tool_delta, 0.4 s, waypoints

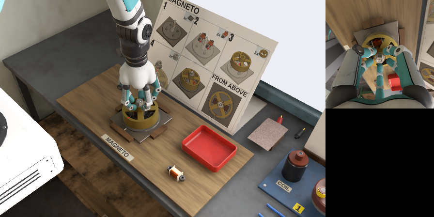R -77 724 746, 0 100 0, 92 0 -39, 36, tips 0 -26 147, 24 -8 147, 15 21 147, -15 21 147, -24 -8 146. Camera 817, -1 71 70, 100 1 0

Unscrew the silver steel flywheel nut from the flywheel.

R500500500500500500495t500503500i497501500m498497500r502497500l502501501
